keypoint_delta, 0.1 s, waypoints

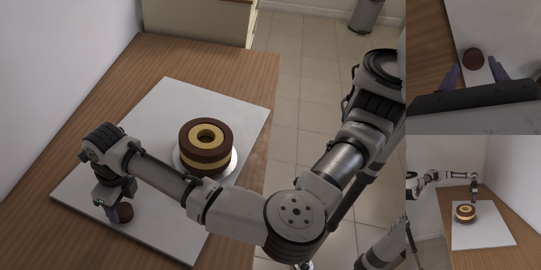R -171 675 410, 0 100 0, 34 0 94, 62. Base. Camera 732, 2 72 70, 100 -3 0

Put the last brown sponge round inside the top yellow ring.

R500508500500500500500500500 B500500500
